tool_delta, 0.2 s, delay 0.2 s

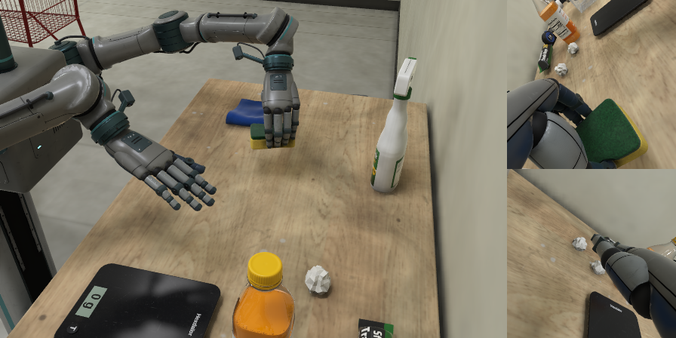R -150 529 651, 14 99 -8, 88 -16 -45, 27, tips 55 104 74, 27 141 91, 4 150 97, -17 141 93, -39 120 81. L 41 553 899, 2 100 1, -1 -1 100, 48, tips 16 -14 122, 21 -78 123, 4 -75 123, -12 -73 119, -28 -72 108. Camera 1529, 0 58 81, 100 0 0

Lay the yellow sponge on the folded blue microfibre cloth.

R500500500500500500499t500500500i501500500m500500500r500500500l500500500 L512596499501501513485t499494499i500502500m500503500r500503499l500500500
